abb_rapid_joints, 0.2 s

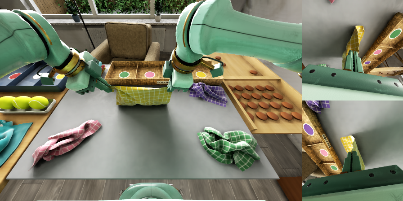R joints 113 31 -81 119 123 -113 37, 484 -72 942, 26 10 -96, -97 4 -26, 2. L joints 96 54 -63 128 120 -103 17, 482 158 942, 26 -33 -91, 97 9 25, 2. Torso joints 181. Base. Head 0 52. Camera 216 0 1205, 62 0 -78, 0 -100 0
T_ROB_R: MoveAbsJ [113.1,30.8,-80.6,119.4,123.2,-112.6,37.0], vmax, fine, tool0;
T_ROB_R: g_MoveTo 2.0;
T_ROB_L: MoveAbsJ [96.3,54.3,-62.6,128.1,120.4,-102.9,17.1], vmax, fine, tool0;
T_ROB_L: g_MoveTo 1.8;
Set_torso [180.6];
Set_base [0.0,0.0,0.0];
Set_head [-0.1,51.6];

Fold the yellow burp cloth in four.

T_ROB_R: MoveAbsJ [111.4,31.1,-81.0,122.0,125.3,-112.8,39.2], vmax, fine, tool0;
T_ROB_R: g_MoveTo 0.0;
T_ROB_L: MoveAbsJ [95.1,55.6,-63.7,130.8,122.4,-102.7,18.0], vmax, fine, tool0;
T_ROB_L: g_MoveTo 0.0;
Set_head [-0.2,51.6];
